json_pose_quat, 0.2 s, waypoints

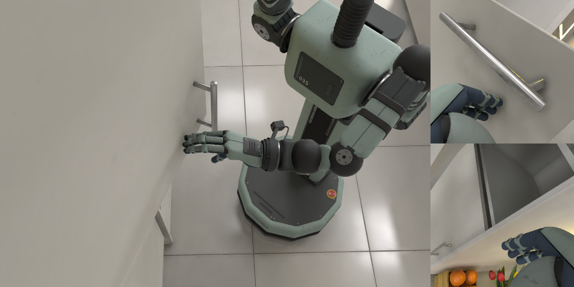R 391 -258 1607, 0 0 -100, 100 0 0, 81, tips 13 -10 103, 18 89 104, 3 90 105, -11 90 102. L 571 2 1435, 58 -64 -50, -34 37 -87, 81, tips 13 10 103, 18 -89 104, 3 -90 105, -11 -90 102. Camera 808 273 2171, -32 -32 -89, -69 72 -1
{"right": {"position": [0.391, -0.258, 1.607], "rotation": [0.000, 0.708, 0.707, 0.000], "gripper": 0.081, "thumb": [0.013, -0.010, 0.103], "index": [0.018, 0.089, 0.104], "middle": [0.003, 0.090, 0.105], "ring": [-0.011, 0.090, 0.102]}, "left": {"position": [0.571, 0.002, 1.435], "rotation": [0.180, -0.313, 0.807, -0.467], "gripper": 0.081, "thumb": [0.013, 0.010, 0.103], "index": [0.018, -0.089, 0.104], "middle": [0.003, -0.090, 0.105], "ring": [-0.011, -0.090, 0.102]}}

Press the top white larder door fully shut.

{"left": {"position": [0.576, -0.016, 1.436], "rotation": [0.187, -0.319, 0.804, -0.467]}}
